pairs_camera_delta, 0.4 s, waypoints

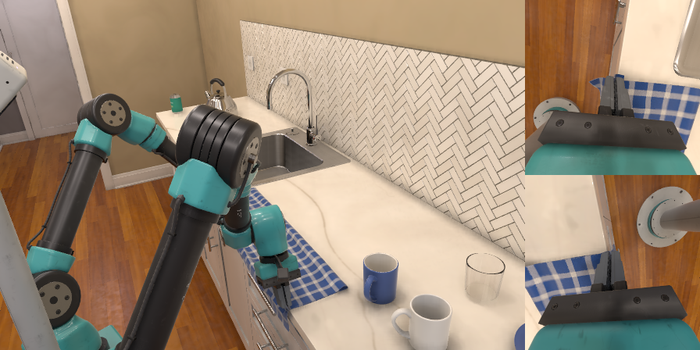R 51 299 1044, 21 97 9, -93 23 -30, 3. L -178 76 1571, -10 59 80, 93 -23 29, 2. Camera 1639, -9 -91 -42

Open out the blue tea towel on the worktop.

R: position x=+1 y=+1 z=+1 rotation rx=-0.4 ry=+0.1 rz=-0.4 grip=+3 | L: position x=+0 y=+2 z=+2 rotation rx=+0.0 ry=-0.2 rz=+0.3 grip=-2
